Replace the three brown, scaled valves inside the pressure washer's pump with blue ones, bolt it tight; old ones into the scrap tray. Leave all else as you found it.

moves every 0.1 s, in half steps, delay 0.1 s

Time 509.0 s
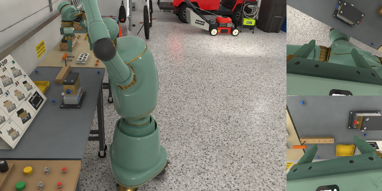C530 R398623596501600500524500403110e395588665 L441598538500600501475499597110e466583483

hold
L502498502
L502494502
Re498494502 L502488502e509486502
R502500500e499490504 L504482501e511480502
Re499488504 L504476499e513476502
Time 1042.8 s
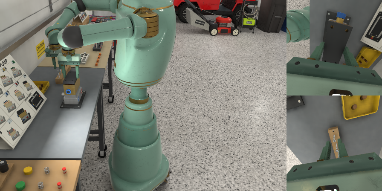C530 R373658602500600499400500497022e404569658 L409647548499600500400499495058e436572484

L500500500
L500500500
hold
L502500500
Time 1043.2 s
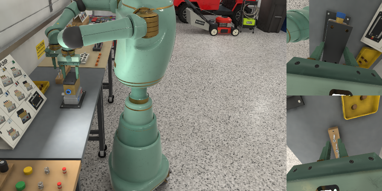C530 R373658602500600499400500497022e404569658 L409648548499600500400499495058e436573485

L502500500
L500502500
hold
L502500500
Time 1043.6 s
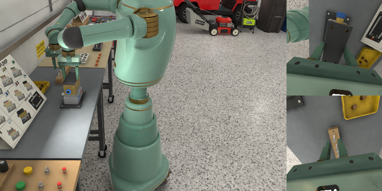C530 R373658602500600499400500497022e404569658 L409649548499600500400499495058e436573485

L502500500
L502502500
hold
L500504500
hold
L500498500
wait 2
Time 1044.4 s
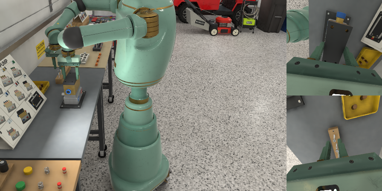C530 R373658602500600499400500497022e404569658 L409649548499600500400499495058e436573485

L502498500
hold
hold
L502498500
L504498499
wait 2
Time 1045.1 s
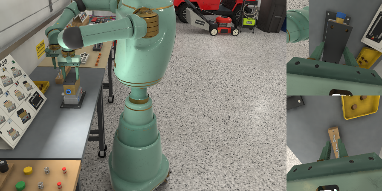C530 R373658602500600499400500497022e404569658 L409649548499600500400499495058e436573484

hold
hold
hold
L500498502
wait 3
R500504500 L500498502500500500519
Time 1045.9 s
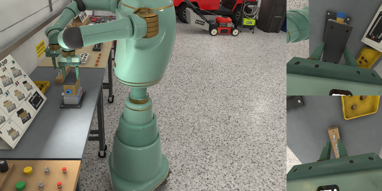C530 R373658602500600499400500497022e404569658 L409649548499600500400499495058e436573485

R500508500502500500500
R502510500 L502488500
R502508498502500502500 L504476497
R500508500 L504462491
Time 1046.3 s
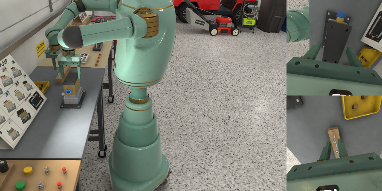C530 R373660602500600500400500497022e404570657 L409647549499600500400499495077e436572485

R500508500 L505454481
R500506500 L508466458
R500504500 L514482436
L519488427
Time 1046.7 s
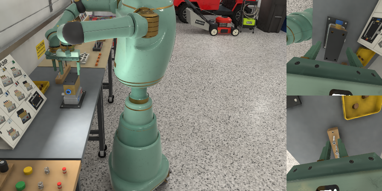C530 R373662602500600501400500497022e403571656 L411639542499600500400499495077e438567479

L520488425
L519490427
L517490430
L517490428
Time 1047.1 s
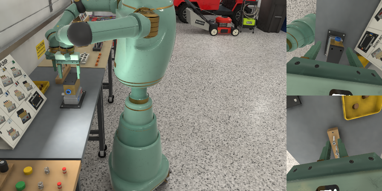C530 R373662602500600501400500497022e403571656 L415637526499600500400499495077e447564466

L516490426
L517490428
L519492429
L519492429
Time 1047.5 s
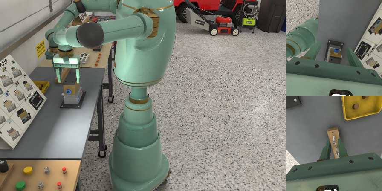C530 R373662602500600501400500497022e403571656 L418635509499600500400499495077e458561454

L517490430
L517488430
L517488428
L517490428
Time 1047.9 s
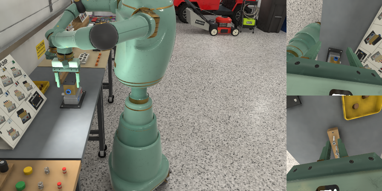C530 R373662602500600501400500497022e403571656 L422633494499600500400499495077e471560446

L517492430
L516490432
L514490436
L511492451
